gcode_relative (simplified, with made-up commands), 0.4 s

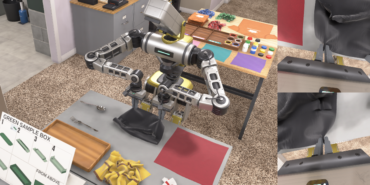R 291 -68 888, 0 0 -100, 0 -100 0, 7. L 295 109 890, 1 0 -100, 0 -100 0, 7. Base. Camera 1433 566 1952, -71 -38 -59, -50 86 5

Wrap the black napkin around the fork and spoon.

T1 G91 G1 X30.0 Y-1.4 Z33.4 A0.0 B0.0 C0.0 S6.1
T2 G91 G1 X30.3 Y0.6 Z32.1 A0.0 B0.0 C0.0 S6.1
